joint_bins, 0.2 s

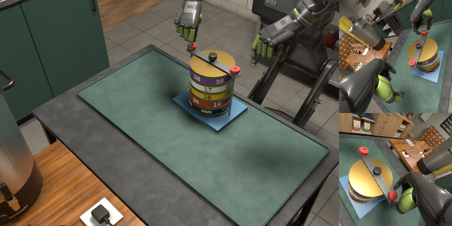R joints 113 38 -98 104 84 -62 44, 513 -80 241, 0 1 -100, 89 45 0, 18, tips 11 24 124, 17 69 125, 7 45 63, -10 42 56, -22 42 51. L joints 110 56 -83 100 99 -73 9, 497 203 308, 1 -1 -100, -78 62 -1, 38, tips 15 -11 124, 15 -83 126, 6 -43 74, -10 -40 66, -21 -39 60. Torso joints 409. Camera 1241 614 899, -47 -54 -70, -73 68 -3

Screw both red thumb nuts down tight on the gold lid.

134 138 134 124 149 126 95 106 130 121 128 127 136 128 128 128 132 128 127 131 128 127 131 128 128 128 128 128 128 128 100 128 128 128 128 128 128 128 128 128 128 128 128 128 128 128 128
